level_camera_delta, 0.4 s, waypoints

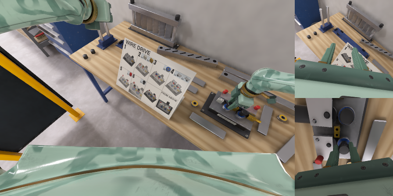R 434 555 279, 0 100 0, -33 0 -94, 26. L -162 229 467, 2 57 82, 100 0 -3, 46. Base. Camera 659, 0 87 50, 100 0 0

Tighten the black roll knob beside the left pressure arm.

R499500501500599500474 L500500500 B500500500
